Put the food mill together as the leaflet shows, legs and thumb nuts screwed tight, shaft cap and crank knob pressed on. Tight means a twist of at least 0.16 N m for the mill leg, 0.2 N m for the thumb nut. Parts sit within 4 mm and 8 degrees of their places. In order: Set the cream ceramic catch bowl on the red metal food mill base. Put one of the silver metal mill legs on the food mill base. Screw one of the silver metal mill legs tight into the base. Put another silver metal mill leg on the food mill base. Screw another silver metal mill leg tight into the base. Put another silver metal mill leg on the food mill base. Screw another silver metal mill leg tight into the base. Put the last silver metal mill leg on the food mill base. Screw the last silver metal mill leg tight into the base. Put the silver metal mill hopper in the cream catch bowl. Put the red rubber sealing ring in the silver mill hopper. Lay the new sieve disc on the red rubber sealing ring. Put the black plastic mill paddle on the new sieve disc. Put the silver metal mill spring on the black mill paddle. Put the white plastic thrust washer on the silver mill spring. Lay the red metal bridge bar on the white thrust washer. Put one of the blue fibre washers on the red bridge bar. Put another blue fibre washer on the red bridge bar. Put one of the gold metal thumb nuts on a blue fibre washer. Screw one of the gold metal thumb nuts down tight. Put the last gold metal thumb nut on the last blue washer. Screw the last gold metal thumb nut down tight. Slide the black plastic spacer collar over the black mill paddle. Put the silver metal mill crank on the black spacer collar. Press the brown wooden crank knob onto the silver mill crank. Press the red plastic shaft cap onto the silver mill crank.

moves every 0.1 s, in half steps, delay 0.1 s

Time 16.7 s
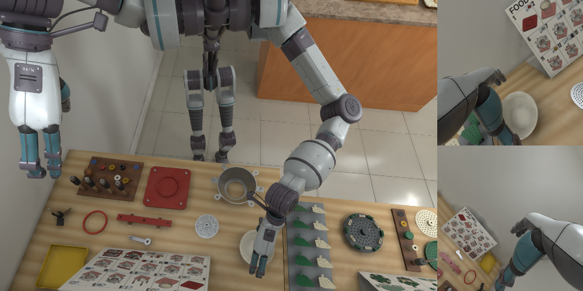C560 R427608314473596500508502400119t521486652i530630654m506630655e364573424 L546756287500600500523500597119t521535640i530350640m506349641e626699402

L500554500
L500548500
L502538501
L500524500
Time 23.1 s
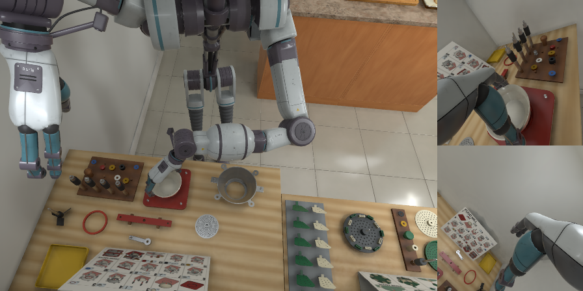C560 R426607314473596500508502400119t521486652i530630654m506630655e364573425 L452760352502600499577499564119t521516650i530369653m506373655e585715389

hold
hold
L500500500
L498504499
L498508499501502498500
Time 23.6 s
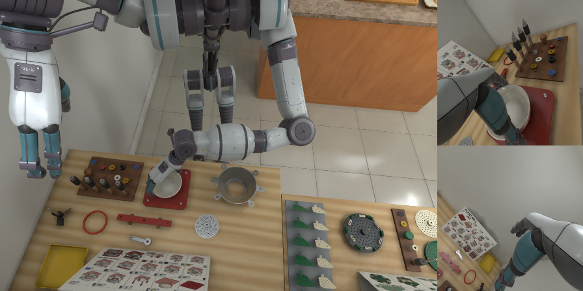C560 R426608314473596500508502400119t521486652i530630654m506630655e364573425 L452761352502600499577499564119t521516650i530369653m506373655e586715390

L497510501
L500510500
L499510502
L500510500
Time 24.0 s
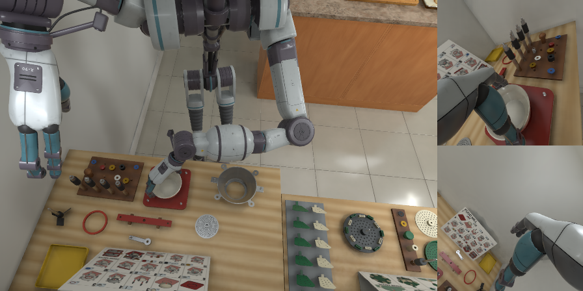C560 R426608314473596500508502400119t521486652i530630654m506630655e364573425 L452763352503600500577498563119t521516650i530369653m506373655e585716390

L500498500
hold
hold
hold
